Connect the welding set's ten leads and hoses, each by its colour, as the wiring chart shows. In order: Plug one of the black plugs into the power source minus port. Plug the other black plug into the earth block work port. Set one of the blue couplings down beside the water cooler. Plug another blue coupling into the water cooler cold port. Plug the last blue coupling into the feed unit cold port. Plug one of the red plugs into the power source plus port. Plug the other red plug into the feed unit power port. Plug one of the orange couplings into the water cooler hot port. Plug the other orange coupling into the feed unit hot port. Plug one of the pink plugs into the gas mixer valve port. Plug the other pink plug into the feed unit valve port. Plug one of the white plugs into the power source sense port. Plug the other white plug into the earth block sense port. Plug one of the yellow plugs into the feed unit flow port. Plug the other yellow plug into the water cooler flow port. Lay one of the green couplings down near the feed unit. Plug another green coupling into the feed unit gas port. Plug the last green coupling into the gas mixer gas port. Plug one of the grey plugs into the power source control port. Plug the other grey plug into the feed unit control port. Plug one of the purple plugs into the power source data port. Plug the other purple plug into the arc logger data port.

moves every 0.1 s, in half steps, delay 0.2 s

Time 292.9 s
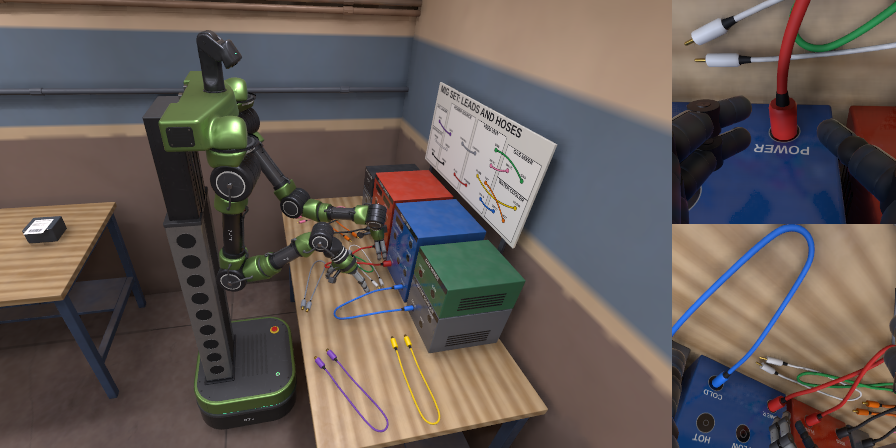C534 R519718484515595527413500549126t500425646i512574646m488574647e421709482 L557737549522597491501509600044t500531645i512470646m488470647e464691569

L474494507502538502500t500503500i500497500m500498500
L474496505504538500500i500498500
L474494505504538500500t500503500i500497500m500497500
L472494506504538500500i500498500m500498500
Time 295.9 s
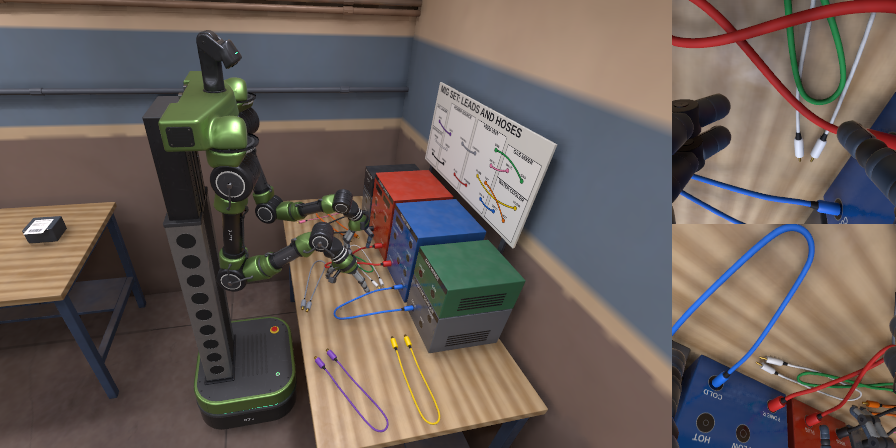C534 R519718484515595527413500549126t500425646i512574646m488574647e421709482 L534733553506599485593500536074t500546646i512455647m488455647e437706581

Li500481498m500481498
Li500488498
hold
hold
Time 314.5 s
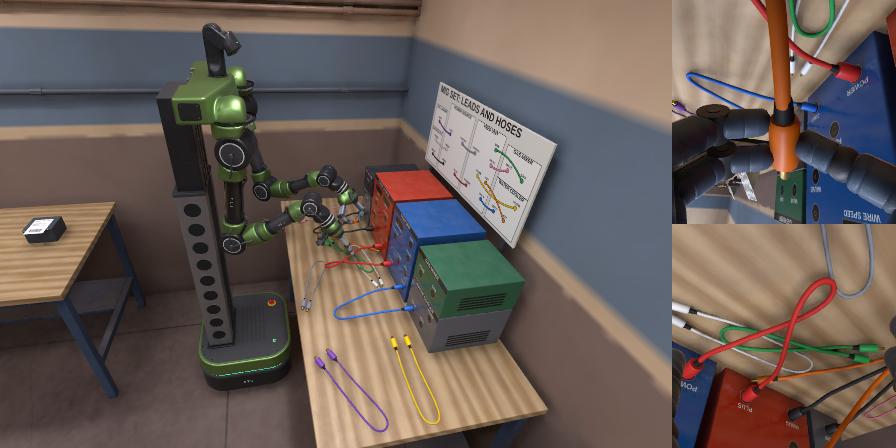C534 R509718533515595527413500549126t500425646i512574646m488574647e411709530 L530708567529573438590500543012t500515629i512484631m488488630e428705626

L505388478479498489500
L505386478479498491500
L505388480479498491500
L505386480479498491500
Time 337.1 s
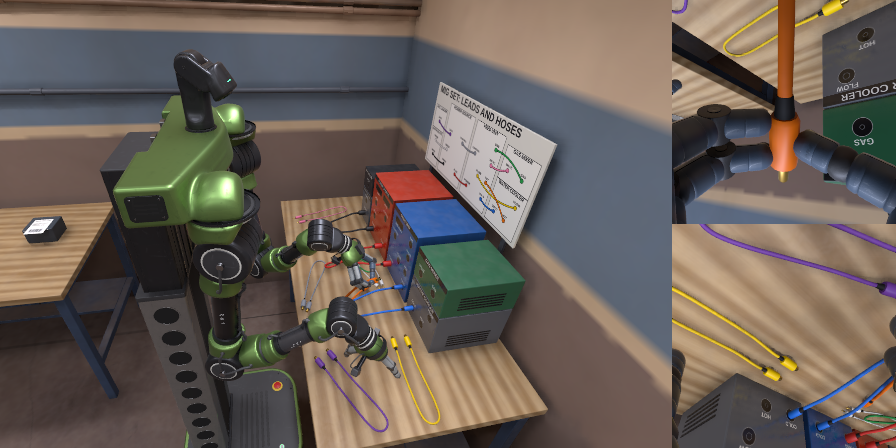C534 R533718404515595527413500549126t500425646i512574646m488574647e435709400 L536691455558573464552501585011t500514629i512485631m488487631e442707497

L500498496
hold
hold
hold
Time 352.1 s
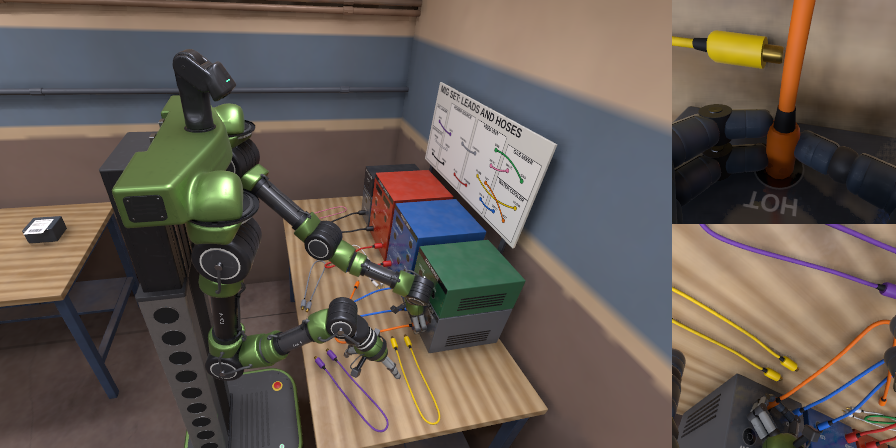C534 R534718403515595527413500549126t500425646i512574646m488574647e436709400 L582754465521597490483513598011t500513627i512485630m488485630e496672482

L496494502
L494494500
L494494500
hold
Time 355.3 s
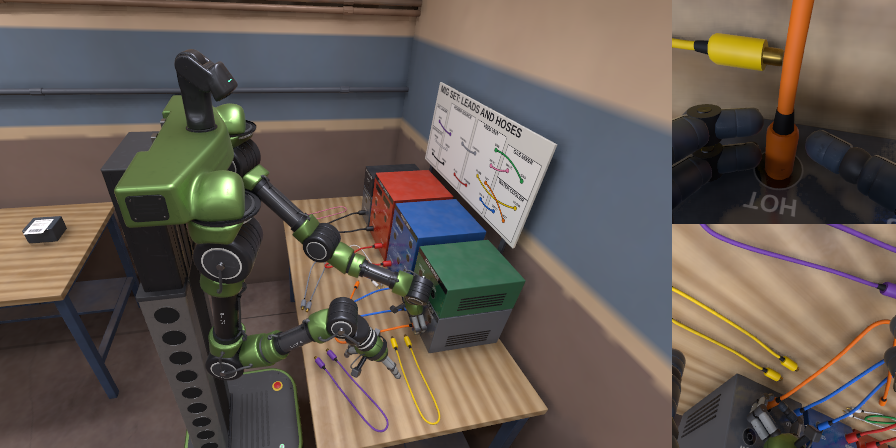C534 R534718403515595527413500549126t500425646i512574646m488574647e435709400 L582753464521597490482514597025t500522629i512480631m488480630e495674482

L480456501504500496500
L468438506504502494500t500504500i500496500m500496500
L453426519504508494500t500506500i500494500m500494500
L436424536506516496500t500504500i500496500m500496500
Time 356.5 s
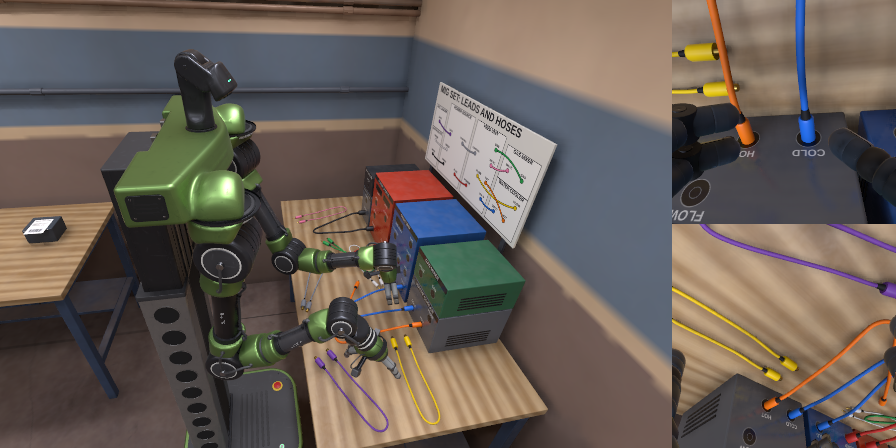C534 R534718403515595527413500549126t500425646i512574646m488574647e435709400 L557728482525596490510508599060t500539638i512462639m488462638e464701496

L425478590504528498500t500509505i500492505m500493505
L425482592504528496500t500503503i500498503m500498503
L425484594504528496500t500511502i500489502m500489502
L425484592502526496500t500501501i500499501m500499501
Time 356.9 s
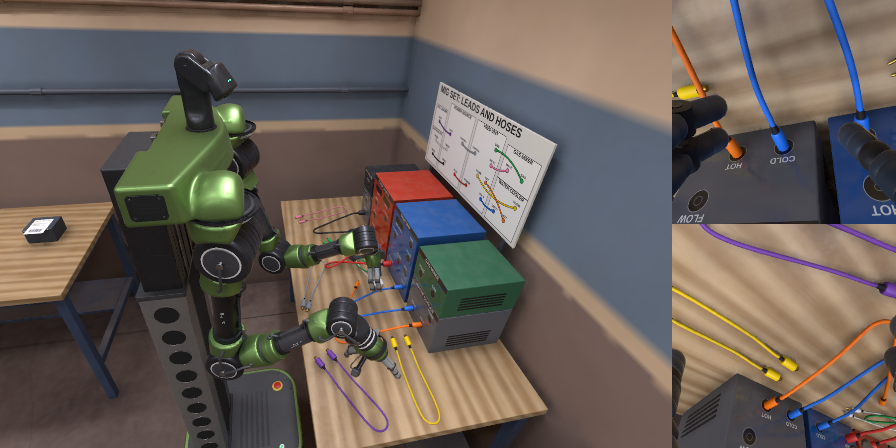C534 R534718403515595527413500549126t500425646i512574646m488574647e435709400 L545724496524596488526506596077t500548645i512454645m488454645e451706503

L427482594502526498500t500508500i500492500m500492500
L427482594502526498500t500504500i500496500m500496500
L427484594504528498500t500512500i500488500m500487500
L425486592504528496500t500503500i500497500m500496500
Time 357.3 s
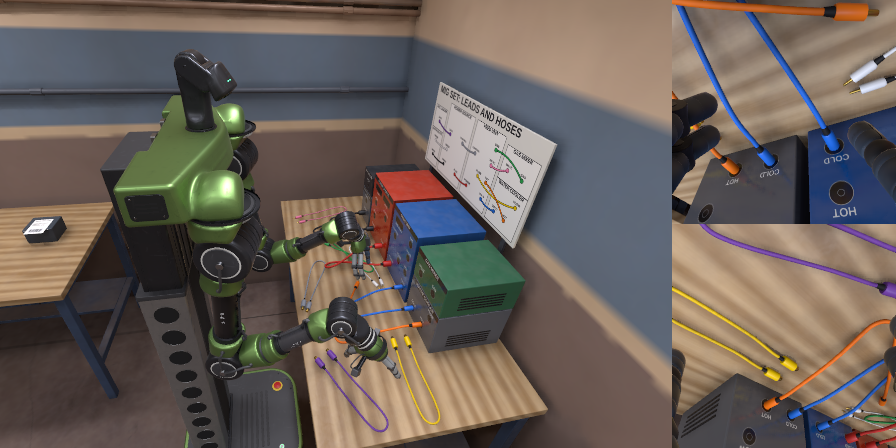C534 R534718403515595527413500549126t500425646i512574646m488574647e435709400 L534721511524596485540504592090t500554646i512447647m488447646e438709507

L425486592504528496500t500510500i500490500m500490500
L427484592502526496500t500504500i500496500m500496500
L427484594502526496500t500512500i500488500m500489500
L429484592502526496500t500504500i500496500m500496500
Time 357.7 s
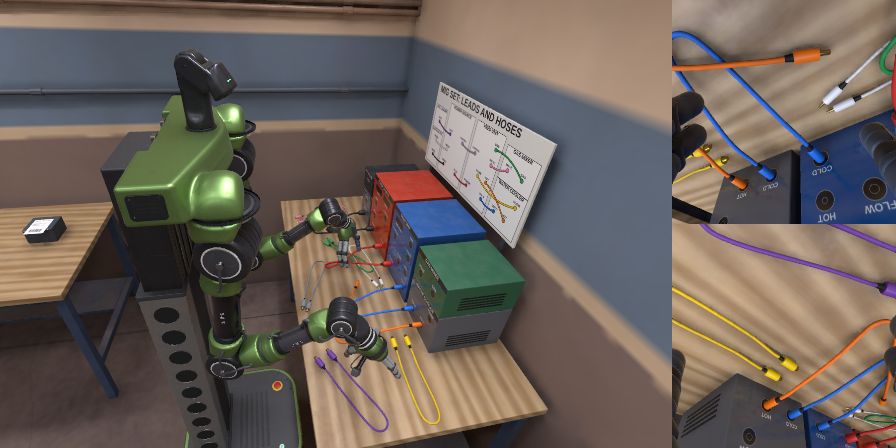C534 R534718403515595527413500549126t500425646i512574646m488574647e435709400 L522719526523596482554502584109t500563646i512438647m488438647e426709508

L435484586502524496500t500509500i500491500m500491500
L442486575502522496500t500504500i500496500m500496500
L455490559502518498500t500506500i500494500m500494500
L466494542502512498500
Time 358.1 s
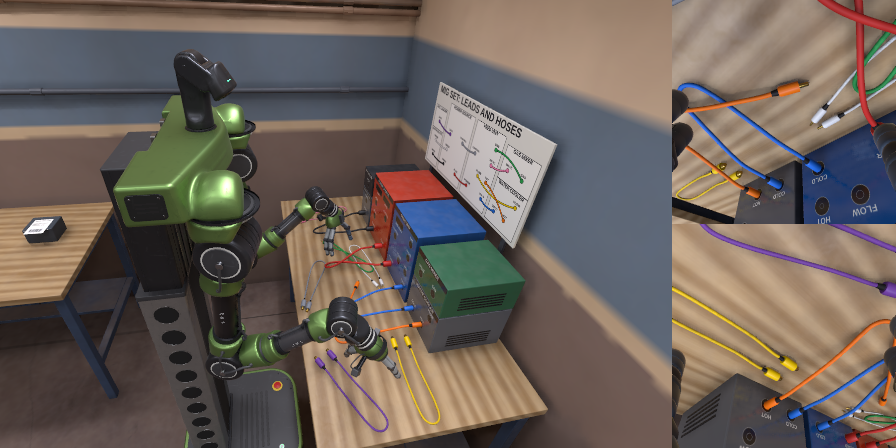C534 R534718403515595527413500549126t500425646i512574646m488574647e436709400 L512717540523595479565501576126t500572646i512429647m488429647e422709506

L479496523
hold
hold
hold
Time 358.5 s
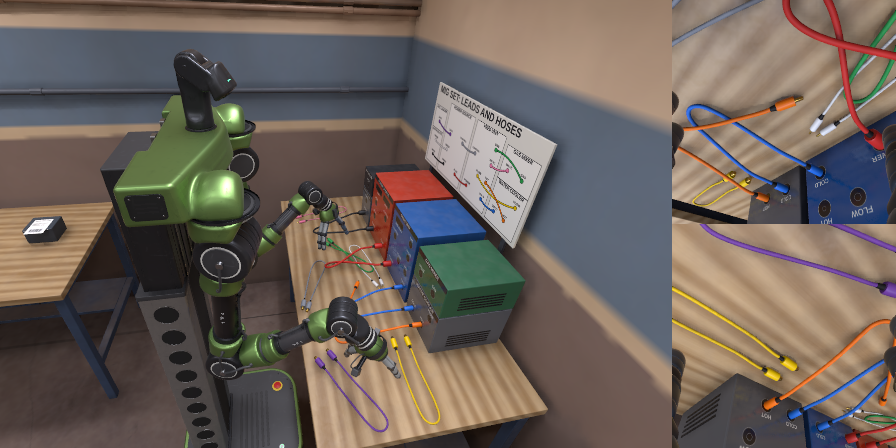C534 R534718403515595527413500549126t500425646i512574646m488574647e436709400 L508716545523595479569500572126t500575646i512426647m488426647e421709505

hold
hold
hold
L500500498
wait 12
B500501500
B500508500
B500521500
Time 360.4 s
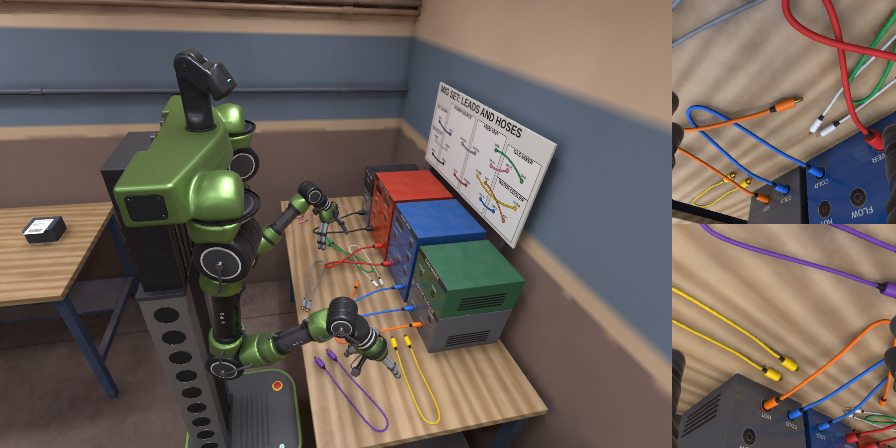C534 R534718403515595527413500549126t500425646i512574646m488574647e435709401 L508716545522595479569500572126t500575646i512426647m488426647e421709505

B499535500
B499547501
B499554501
B499557501
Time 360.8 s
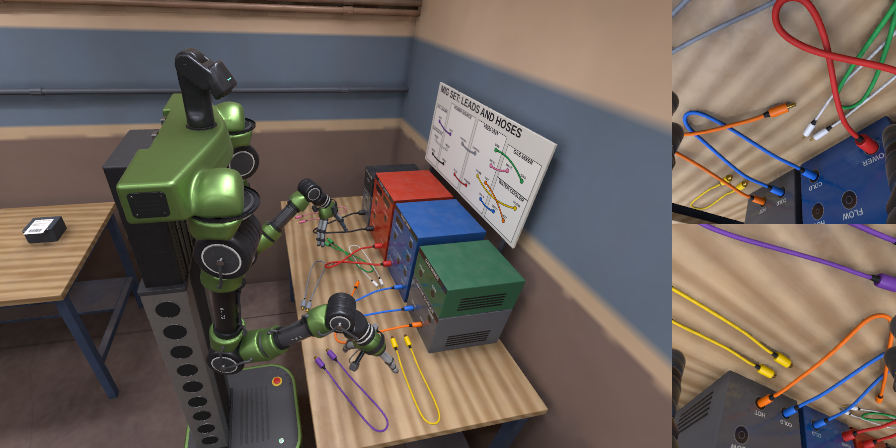C534 R532718413515595528413499549126t500425646i512574646m488574647e433709414 L506716554522595479569500572126t500575646i512426647m488426647e418709519

B499555501
B500549501
B500538500
B499525500
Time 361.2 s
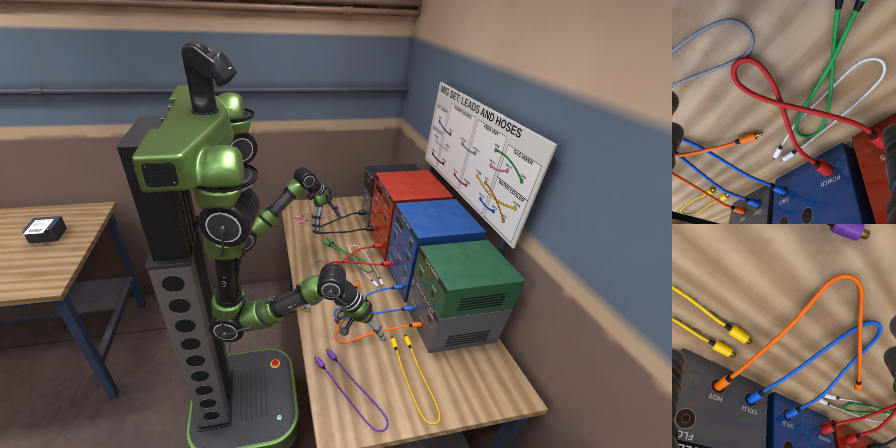C534 R526718439515595527413500549126t500425646i512574646m488574647e428709438 L500716581523595479569500573126t500575646i512426647m488426647e413709542

B499511500
L497496490
hold
hold
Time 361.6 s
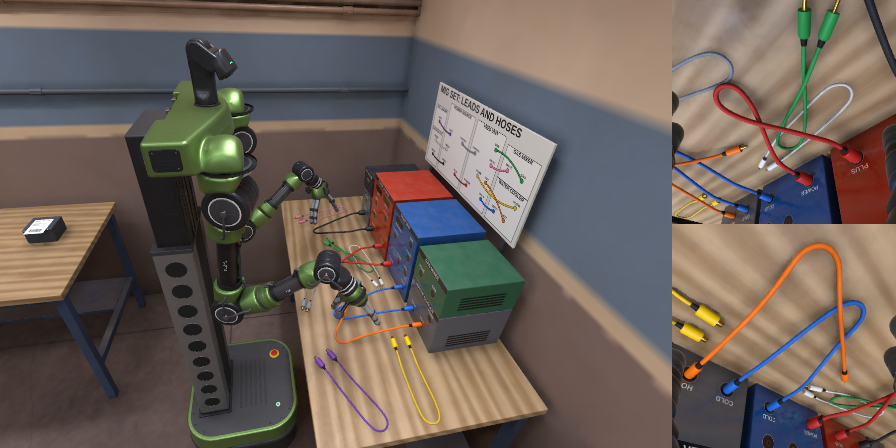C534 R524718448515595527413500549126t500425646i512574646m488574647e426709444 L498716590523595479569500573126t500575646i512426647m488426647e411709549

hold
hold
hold
hold
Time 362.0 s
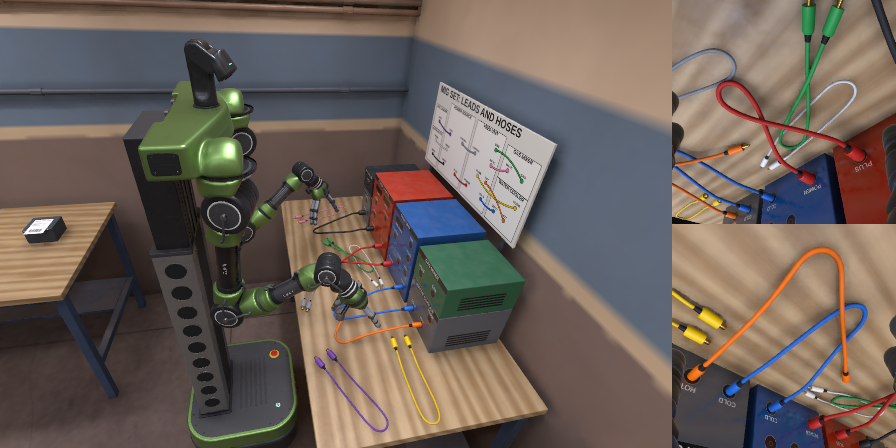C534 R525718447515595527413500549126t500425646i512574646m488574647e426709444 L498716588522595479569500573126t500575646i512426647m488426647e411709548

hold
R498502506500498500500t500501500i500499500
R501504520t500506502i500496502m500496502
R502510544500494500500t500504500i500496500m500496500
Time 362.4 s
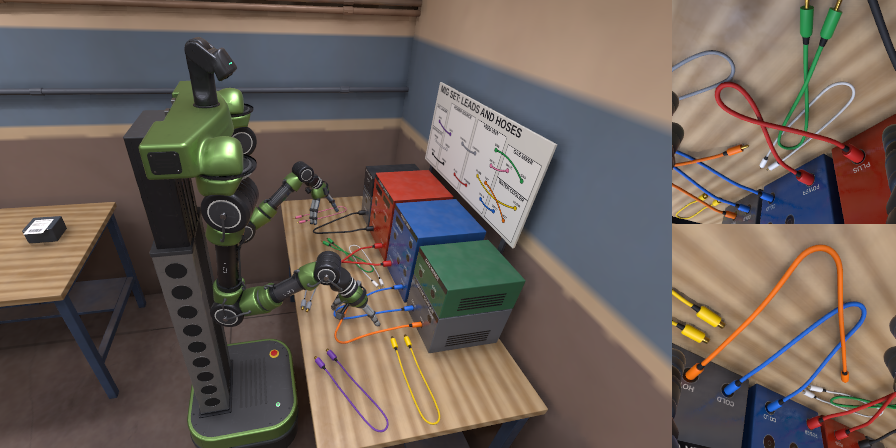C534 R524718447515595527413500549126t500425646i512574646m488574647e426709444 L498716589522595479569500573126t500575646i512426647m488426647e411709549

R505516566500492500500t500505502i500496502m500496502
R508522586502488500500t500513504i500489503m500490503
R511526600502486500500t500504499i500496499m500496499
R510528610502486500500t500507498i500492498m500492498
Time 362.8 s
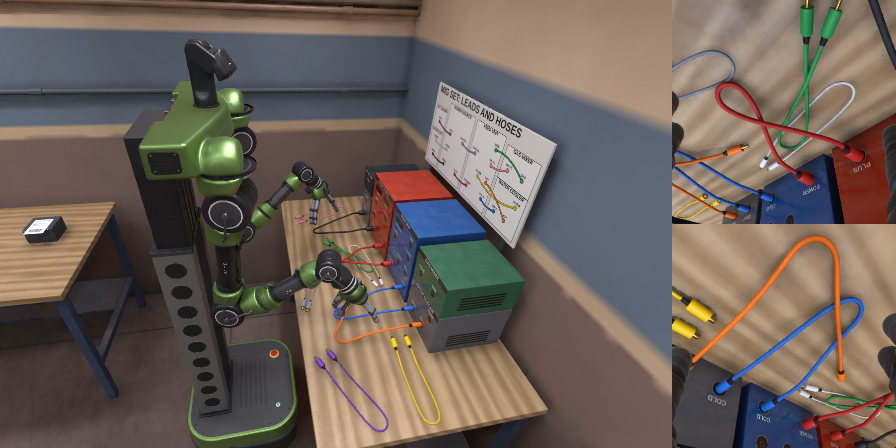C534 R525720454514595527411500546123t500430647i512570648m488570648e427709442 L498716589522595479569500573126t500575646i512426647m488426647e411709548

R508528616500486500500i500495497m500495497
R508528618500486500500t500507498i500492498m500492498
R510528616500488498500t500502500i500499500m500499500
R510532614500488498500t500513501i500490501m500490501
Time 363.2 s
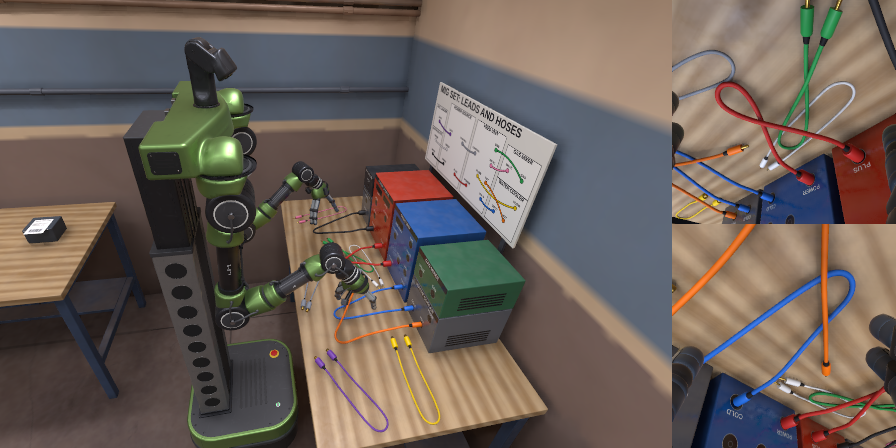C534 R527725472511595528408499539105t500438646i512560647m488560647e431709441 L498716589522595479569500573126t500575646i512426647m488426647e411709548

R510534612500490498500t500505500i500493500m500493500
R510542610500492500500t500510500i500489500m500489500
R509548608498494500500t500509498i500490498m500490498
R511556604496496502500t500510495i500488493m500488493
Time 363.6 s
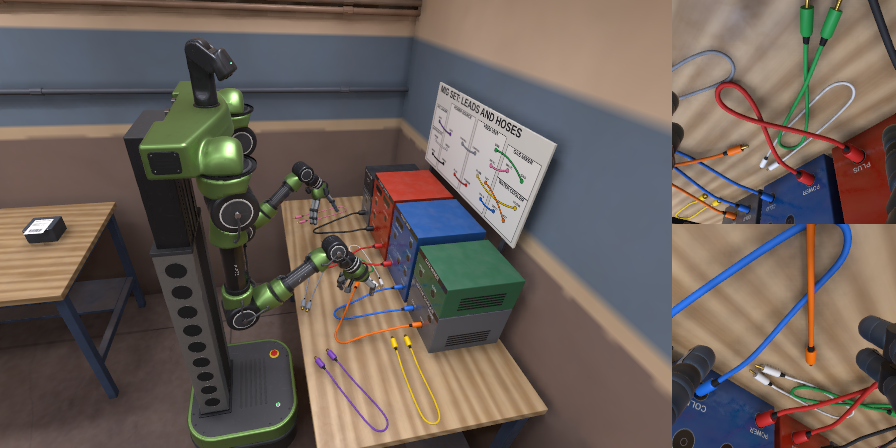C534 R529730490510595528406500533087t500448646i512552647m488552647e437709443 L498716589522595479569500573126t500575646i512426647m488426647e411709548

R511562600494498502500t500511491i500488489m500488489
R513568595492498502500t500511489i500490491m500490491
R513572591490500503500t500509498i500495500m500495500
R512570583490500505500t500501496i500499496m500499496
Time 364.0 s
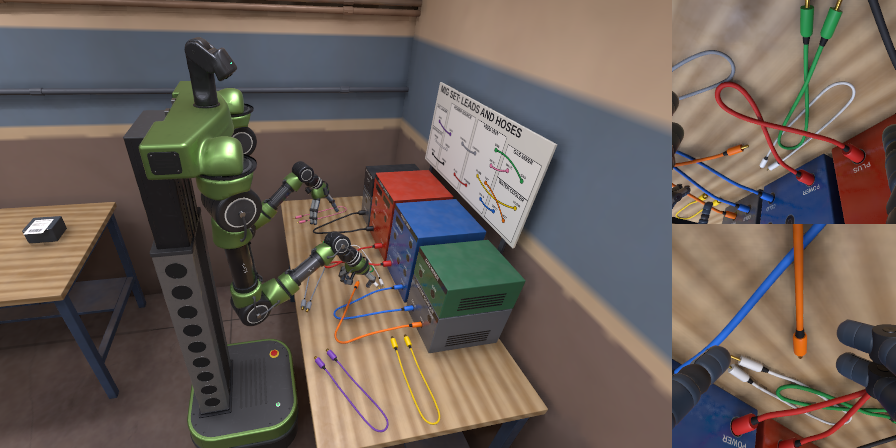C534 R531739507508596526405500531060t500460640i512537639m488537639e444709448 L498716589522595479569500573126t500575646i512426647m488426647e411709548

R510564572490500505500t500502493i500497493m500497493
R507550554492500502500t500505492i500498493m500498493
R504536538494500500500t500503495i500497496m500497496
Rt500504498i500496499m500496499
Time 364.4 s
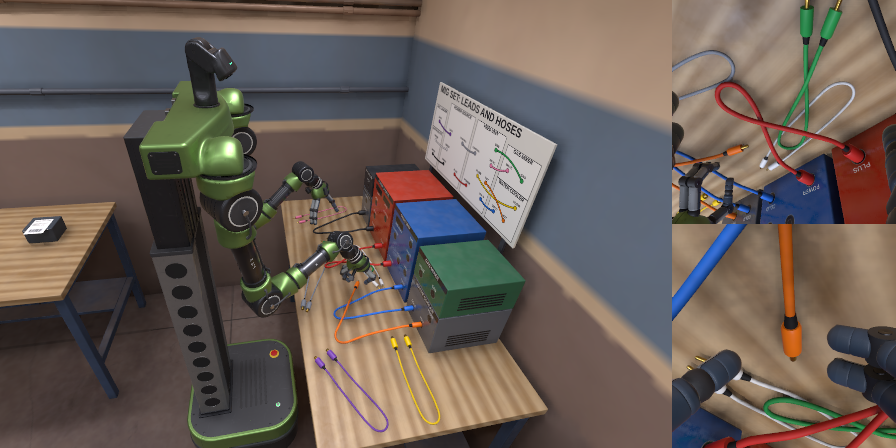C534 R533751520506598520405499531050t500465633i512532633m488532633e451708456 L498716589522595479569500573126t500575646i512426647m488426647e411709548

Rt500502498i500497498m500497498
R500502502t500508497i500493498m500493498
Rt500502499i500498499m500498499
Rt500505499i500497500m500497500
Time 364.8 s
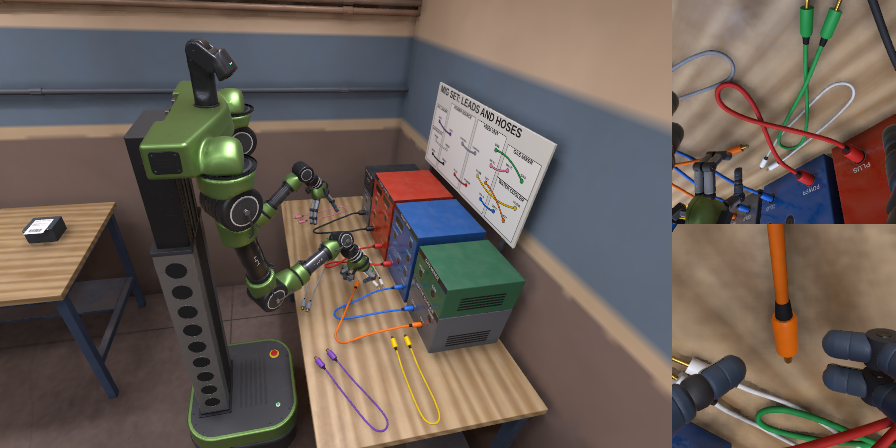C534 R534754523506598518405500531042t500470629i512529630m488529630e453707458 L498716589523595479569500573126t500575646i512426647m488426647e411709548

Rt500497502i500502501m500502501
Rt500499501i500501501m500501501
R498502498498500500500
R496508496
R496512496496502502500t500502499i500498499m500498499
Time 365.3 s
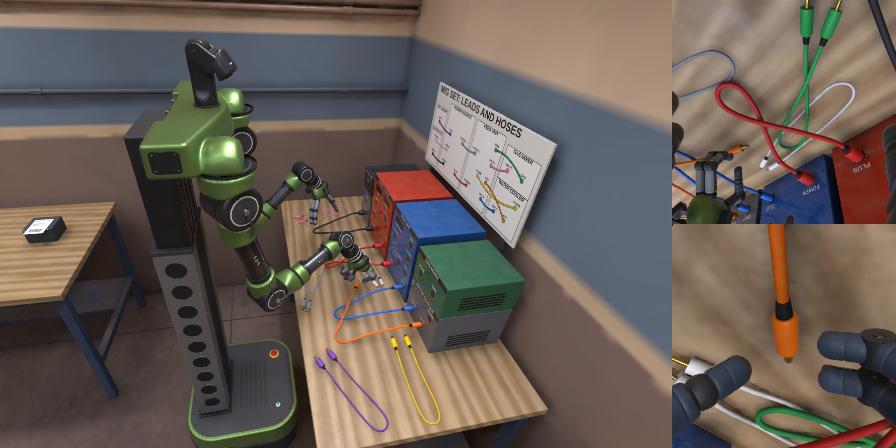C534 R534754524506598518405500531038t500472629i512527631m488527631e453707458 L498716589522595479569500573126t500575646i512426647m488426647e411709548

R496514496494502502500t500503500i500497500m500497500
R496512496494502502500t500503499i500498499m500498499
R496512496494502502500t500506498i500495499m500495499
R496512496494502502500t500501500i500499500m500499500
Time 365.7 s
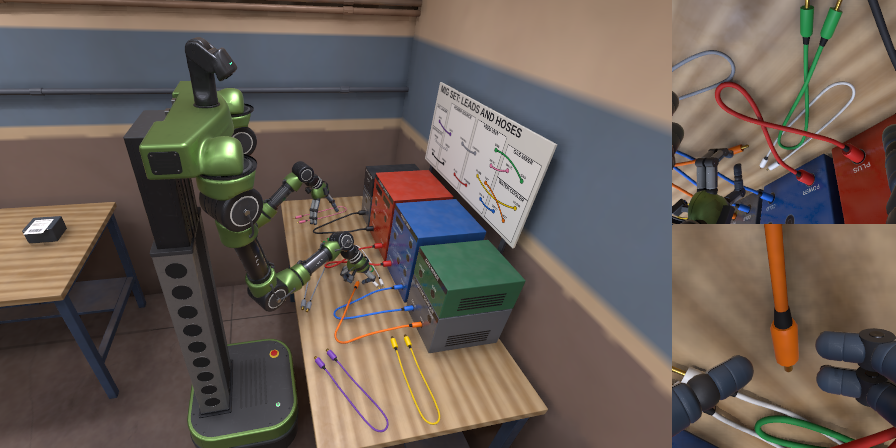C534 R533757523505599515405500532034t500475629i512525630m488525630e453707459 L498716589523595479569500573126t500575646i512426647m488426647e411709548

R496512498494502502500t500504499i500497499m500497499
R498514498t500500502i500499501m500499501
R498514498t500502500i500498500m500498500
R498514498t500499501i500499501m500499501
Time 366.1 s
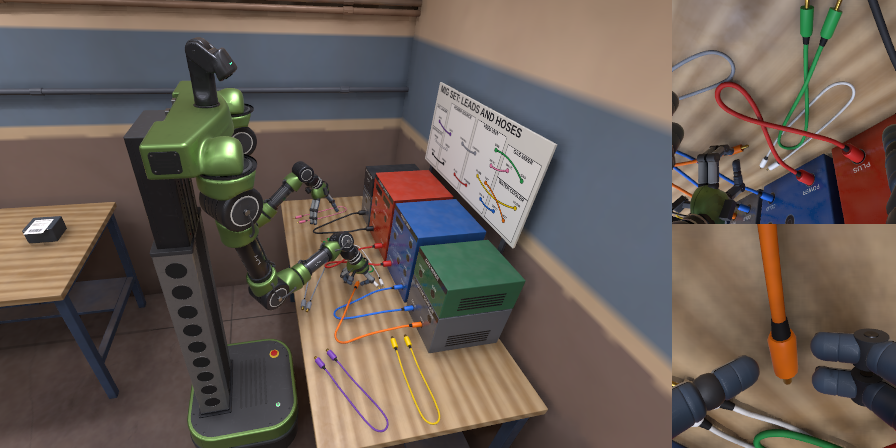C534 R533759523504599512406500533028t500478628i512523630m488523630e454707460 L498716589523595479569500573126t500575646i512426647m488426647e411709548

R498512498t500499501
R498514498
R498512498
R500510498
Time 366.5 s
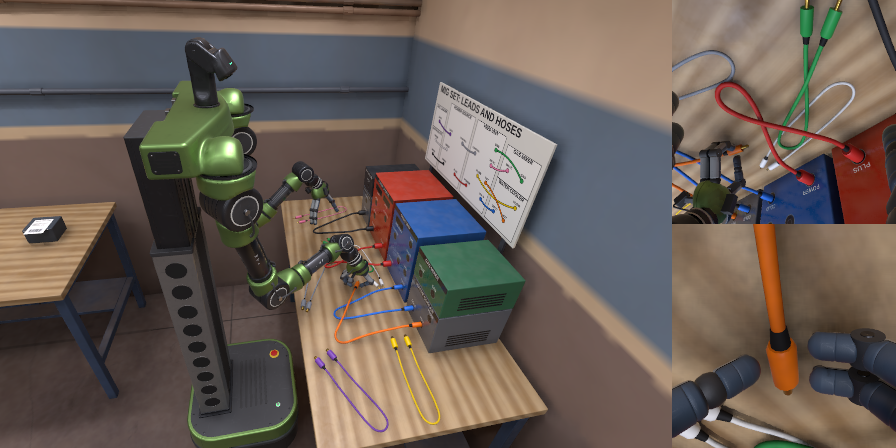C534 R533761523504599512406500533028t500477629i512522630m488522630e454707460 L498716589523595479569500573126t500575646i512426647m488426647e411709548

R500506498
R500504498
R498504498
hold
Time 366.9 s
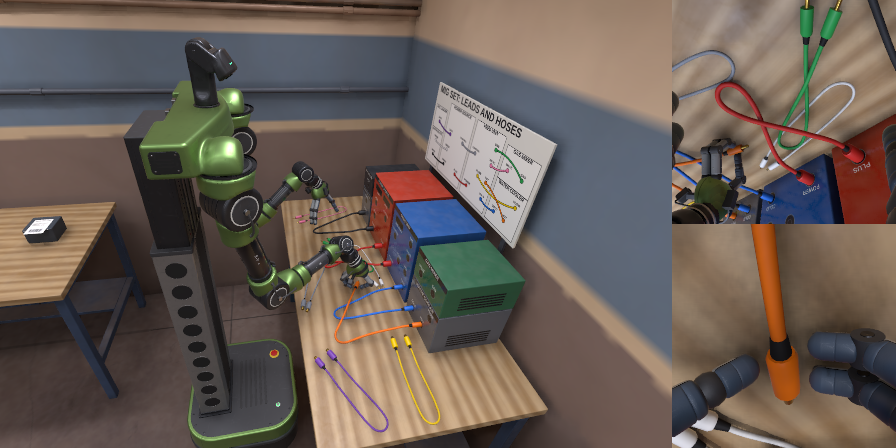C534 R533763523504599512406500533028t500477630i512522630m488522630e454707460 L498716589522595479569500573126t500575646i512426647m488426647e411709548

R498504500
R498504500
R498498498
R498498498
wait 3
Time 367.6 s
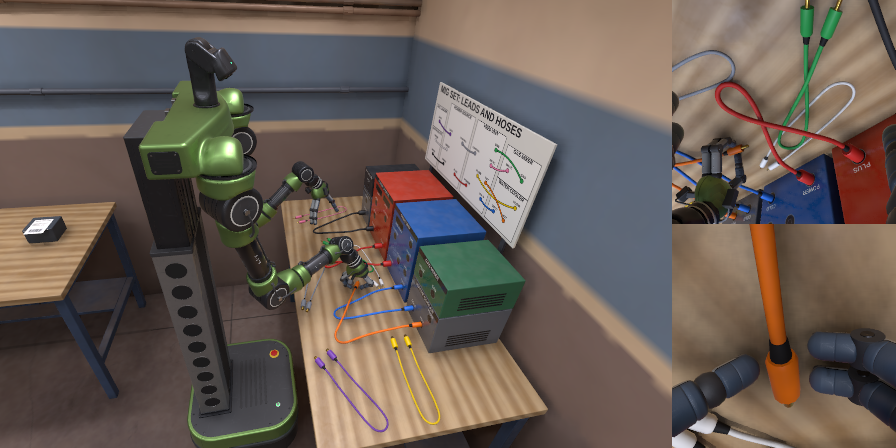C534 R533763523504599512406500533028t500477630i512522630m488522630e454707460 L498716589523595479569500573126t500575646i512426647m488426647e411709548

hold
R500498500t500501500m500499500
R500498504496500502500i500499500
R500498506492500502500t500504500i500496500m500496500
R500498506492500502500t500505500i500495500m500495500
Rt500505500i500495500
Rt500505500i500495500m500495500
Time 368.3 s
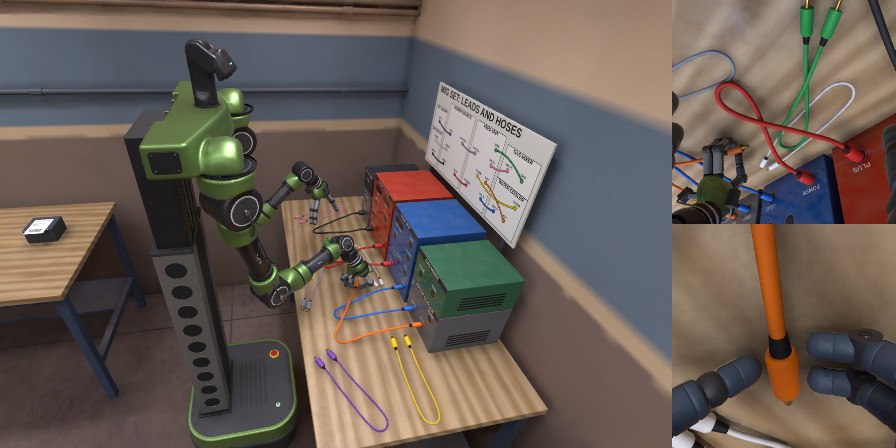C534 R533763523503600509406500533022t500480630i512519630m488519630e455706461 L498716589523595479569500573126t500575646i512426647m488426647e411709548

Rt500505500i500495500m500495500
Rt500505500i500495500m500495500
Rt500501499i500499499m500499499
Rt500504497i500498498m500497498
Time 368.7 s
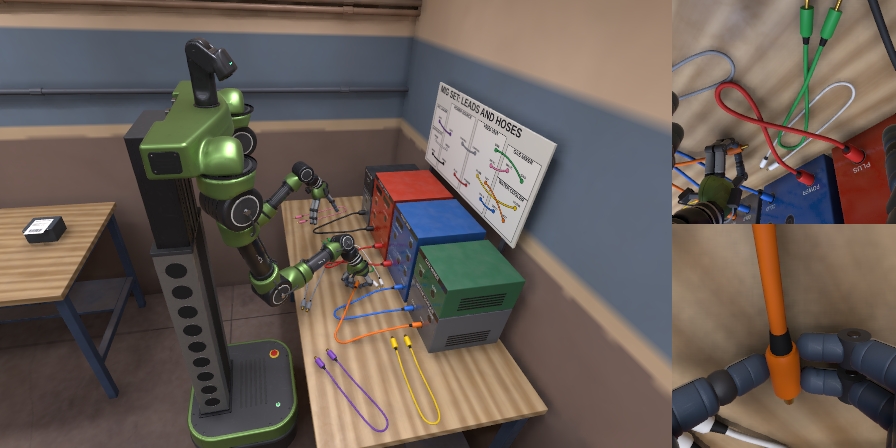C534 R533763523503600508406500533014t500484630i512515631m488515631e456706462 L498716589523595479569500573126t500575646i512426647m488426647e411709548

Rt500507495i500495497m500495497
Rt500509495m500494497
Ri500494497
Rm500493497
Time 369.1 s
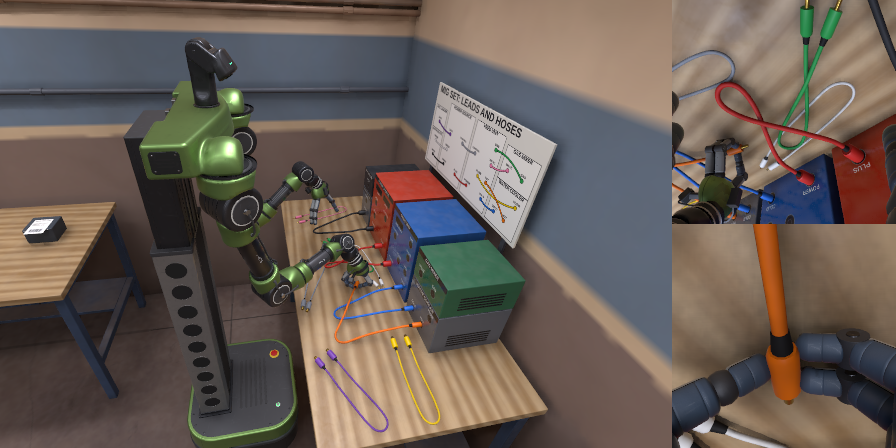C534 R533763524503600508406500533012t500485629i512515630m488515630e456706462 L498716589522595479569500573126t500575646i512426647m488426647e411709548

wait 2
R500494498502502500500
R500486498504504500500
R500472498508506498500
R502460496512510495500
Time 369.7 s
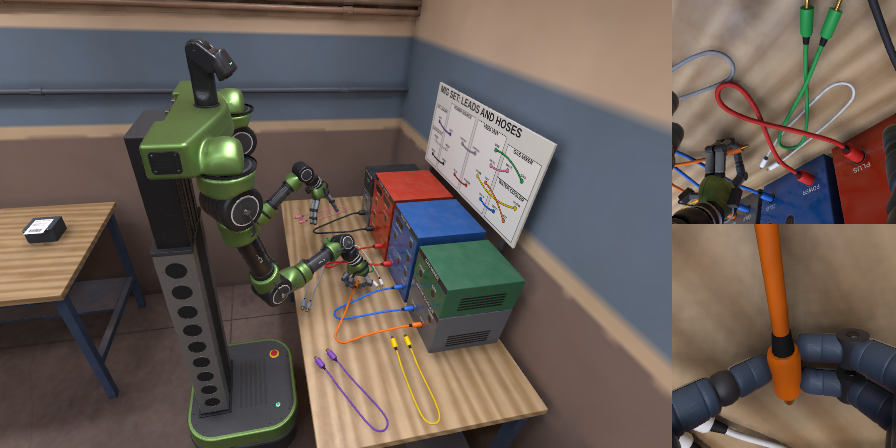C534 R533763524503600508406500533012t500486629i512515630m488515630e456706462 L498716589523595479569500573126t500575646i512426647m488426647e411709548

R506448494514514493500
R510444492514518493500
R513448489514520493500
R519454487512524495500
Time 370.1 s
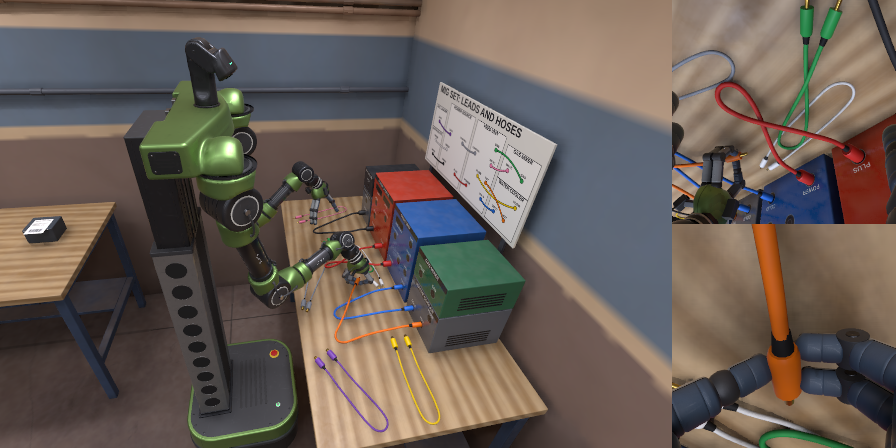C534 R534756523506599514408500539012t500486629i512515630m488515630e454707460 L498716589523595479569500573126t500575646i512426647m488426647e411709548

R523462485510526497500
R525466485506528500500
R525470483506528500500
R525472483504528500500
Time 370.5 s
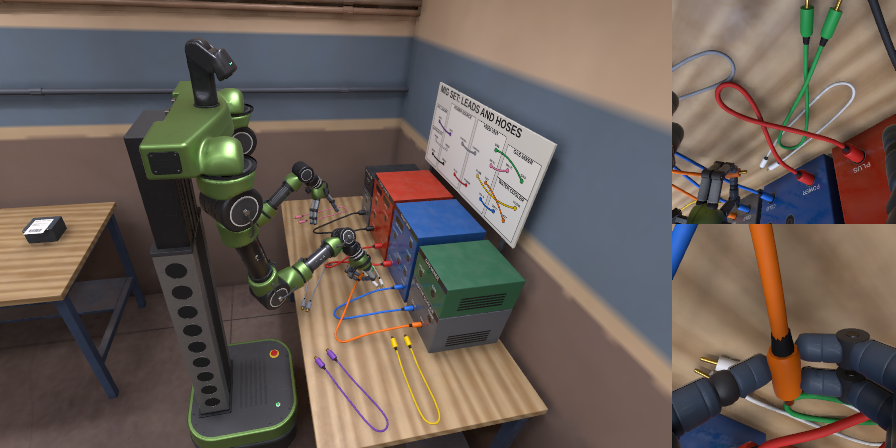C534 R537749522510598520414499550012t500486629i512515630m488515630e455706460 L498716589523595479569500573126t500575646i512426647m488426647e411709548

R525472483504528500500
R527472483504528498500
R527472483504528498500
R525474481504528498500
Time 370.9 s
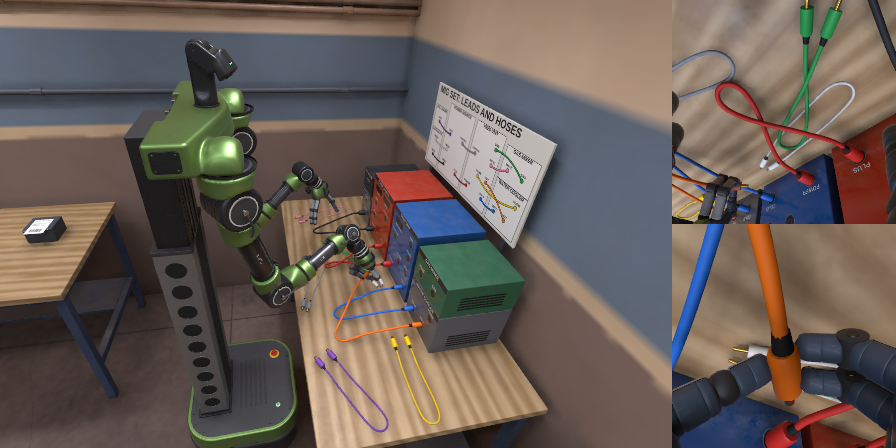C534 R542745519513597520422497563012t500486629i512515630m488515630e458705462 L498716589523595479569500573126t500575646i512426647m488426647e411709548

R525474483504528500500t500506497i500494497m500493496
R527474485504528500500
R527476485504528500500
R527478485502528500500
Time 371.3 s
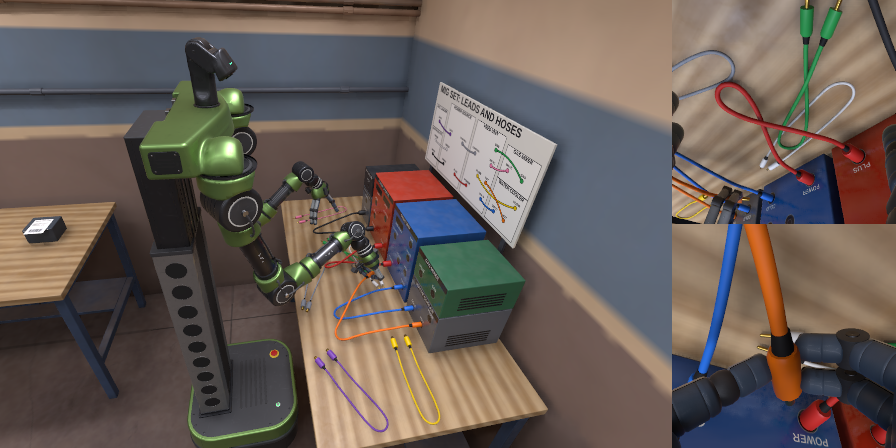C534 R546741516517596520433496574012t500486629i512514630m488515630e461704463 L498716589523595479569500573126t500575646i512426647m488426647e411709548

R529480486502528500500
R531482486502528500500
R533486488500528502500
R535488488500528502500
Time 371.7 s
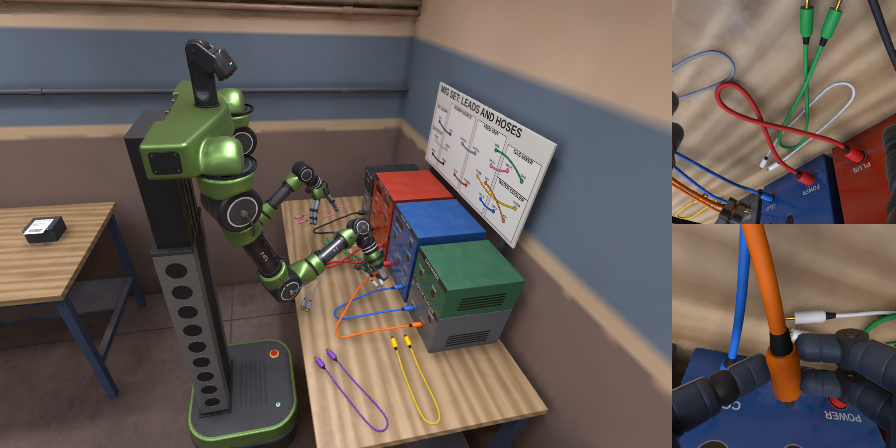C534 R551738514521596519445495584012t500485629i512514630m488515629e465703465 L498716589523595479569500573126t500575646i512426647m488426647e411709548

R536490490500528504500
R538492490500526504500
R538492492500526504500
R536494490498526504500
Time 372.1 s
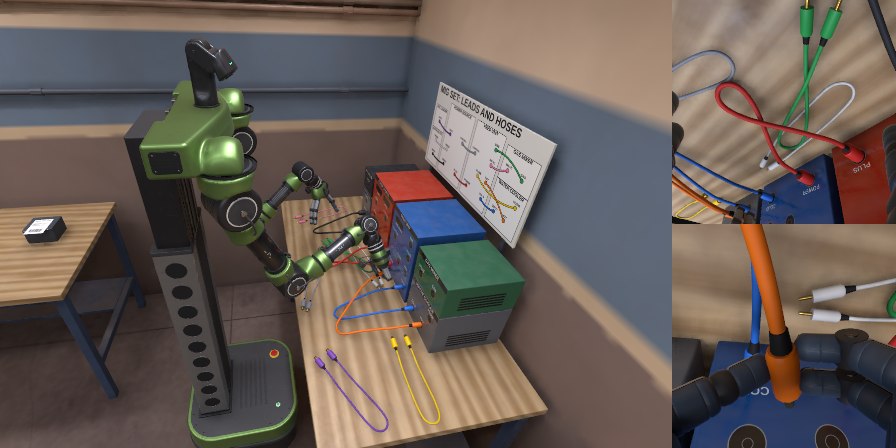C534 R557736513522596516459494591012t500485629i512514630m488515629e471700469 L498716589523595479569500573126t500575646i512426647m488426647e411709548

R534494490498526504500
R530494492500524502500
R522494493500518502500m500494498
R516496495500512502500
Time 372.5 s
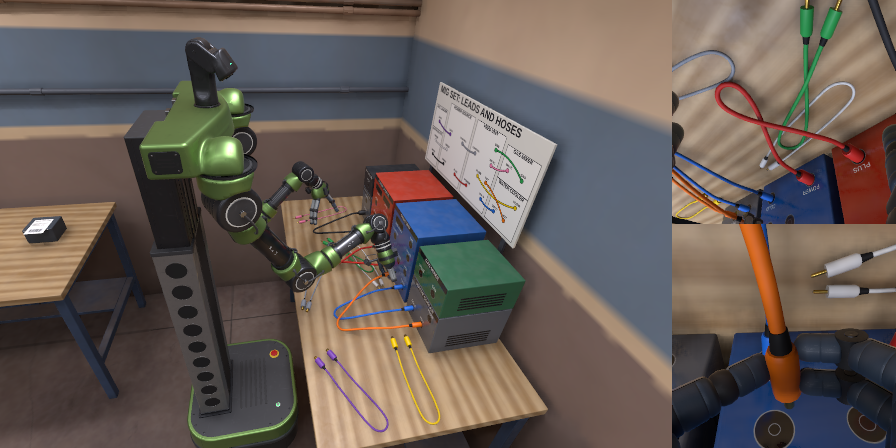C534 R563736511522597513472494596012t500485629i512514630m488515629e478696472 L498716589523595479569500573126t500575646i512426647m488426647e411709548

hold
hold
R500498498500502500500
hold
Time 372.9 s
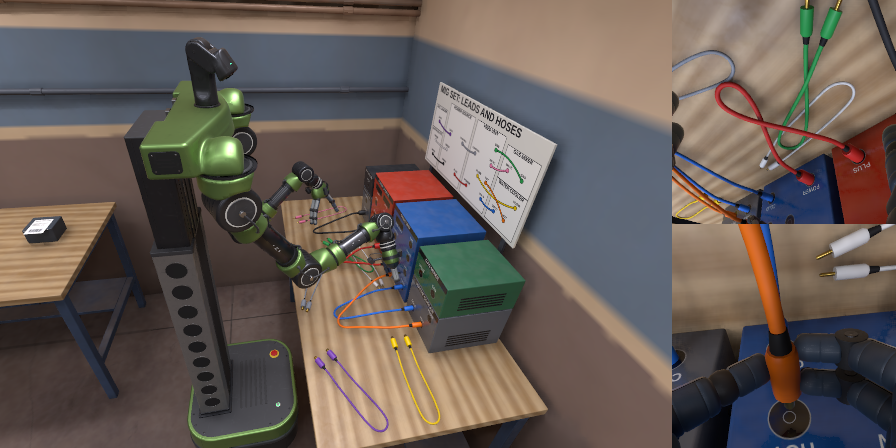C534 R566735511522597511479493598012t500485629i512514630m488515629e480694473 L498716589523595479569500573126t500575646i512426647m488426647e411709548

hold
hold
R504498500500500502500
R510500501500500504500
R514500501500502506500
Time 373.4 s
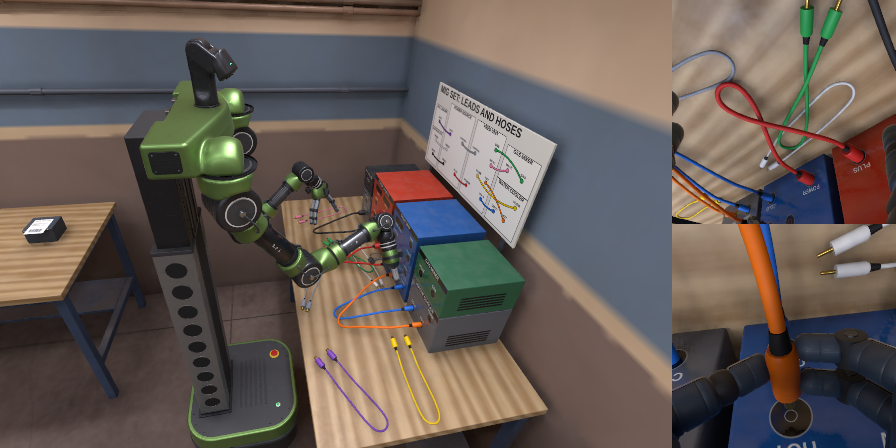C534 R566735511522597511479494598012t500485629i512514630m488515630e480694473 L498716589522595479569500573126t500575646i512426647m488426647e411709548

R516500501498502506500
hold
R506498500
hold
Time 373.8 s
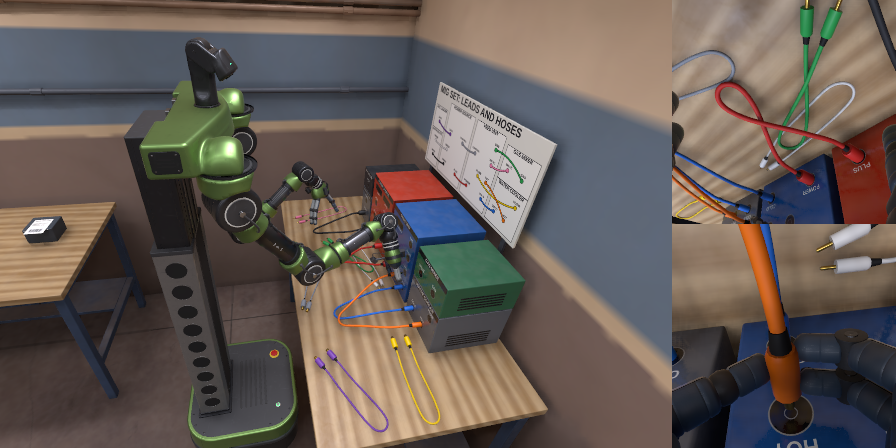C534 R568736511519598511480493598012t500485629i512514630m488515630e483692474 L498716589522595479569500573126t500575646i512426647m488426647e411709548

hold
hold
hold
hold
R498498500500500502500
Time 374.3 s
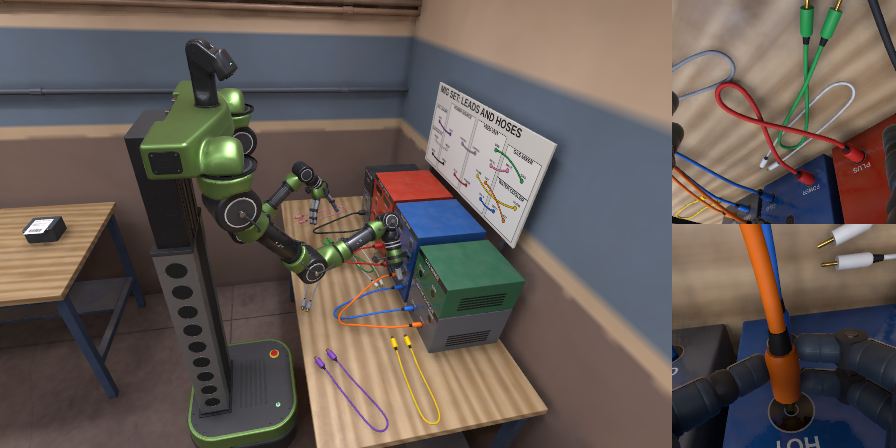C534 R569735511519598510480494598012t500485629i512514630m488515630e484691475 L498716589523595479569500573126t500575646i512426647m488426647e411709548

hold
hold
R498498498500500502500
R500498498
hold
